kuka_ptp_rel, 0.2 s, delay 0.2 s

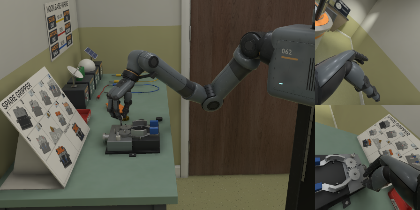R joints 7 32 27 111 39 -90 -7, 511 -493 910, 2 1 -100, 100 0 2, 6, tips 17 35 123, 24 57 125, 6 59 124, -13 42 57. L joints -31 44 44 144 -116 43 -90, 446 285 1121, 71 -68 -21, -69 -73 3, 96, tips 17 13 122, 29 -106 123, 6 -107 125, -18 -107 121. Torso joints 605. Camera 1203 530 1396, -61 -72 -34, -76 65 -2

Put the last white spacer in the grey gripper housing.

R: PTP_REL {A1 -0.19, A2 -0.14, A3 -0.04, A4 -0.10, A5 -0.06, A6 0.30, A7 -0.15}
R: GRIP(0.0)
